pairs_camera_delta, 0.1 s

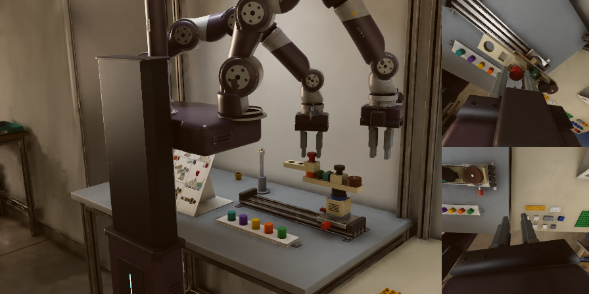R 406 16 1286, 4 97 24, 85 10 -52, 25. L 273 19 1528, 2 97 25, 96 5 -28, 34. Base. Camera 623, -3 -97 -24

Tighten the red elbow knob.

R: position x=+0 y=+0 z=+0 | L: position x=+0 y=+0 z=+0 rotation rx=-0.6 ry=-25.2 rz=-6.4 | base forward=+0 left=+0 turn_left=+0.0
